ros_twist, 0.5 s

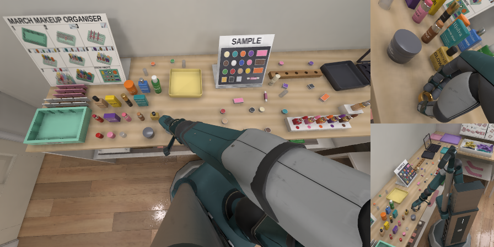R 36 419 19, 0 1 -100, -3 100 1, 15, tips 15 32 124, 21 63 125, 4 61 125. Base. Head 52 69. Camera -25 217 605, 23 28 -93, 78 -62 0

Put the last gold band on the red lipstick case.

twist: {linear: {x: 0.003, y: -0.001, z: 0.091}, angular: {x: -0.01, y: 0.00, z: -0.01}}
gripper: {position: 0.001}
thumb: {thumb_x: 0.000, thumb_y: 0.000, thumb_z: 0.000}
index: {index_x: 0.000, index_y: 0.000, index_z: 0.000}
middle: {middle_x: 0.000, middle_y: 0.000, middle_z: 0.000}
cmd_vel: {linear: {x: 0.000, y: 0.000}, angular: {z: 0.000}}
head: {pan: 0.00, tilt: 0.00}
